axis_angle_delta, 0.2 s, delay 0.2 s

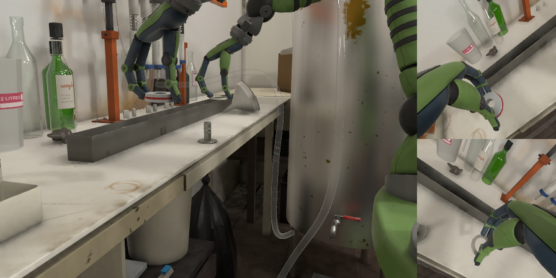R 584 -198 656, 0 -1 -100, 100 4 0, 41, tips 15 12 147, 23 67 143, 6 69 144. L 573 196 683, 2 -1 -100, -99 16 -2, 55, tips 15 -5 146, 23 -76 144, 6 -75 143. Camera 273 809 727, 32 -93 -19, -95 -32 0

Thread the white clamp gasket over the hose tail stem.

right position: -0.9 11.6 1.8; rotation: 0.02 0.03 1.00 7.5; gripper: 2.7; thumb: 0.0 0.5 0.1; index: 0.0 -0.2 0.0; middle: 0.0 -0.3 0.0
left position: -0.2 2.1 0.8; rotation: 0.00 -0.26 -0.97 1.1; gripper: 4.0; thumb: 0.0 -0.5 0.1; index: 0.0 0.4 -0.1; middle: 0.0 0.0 -0.1
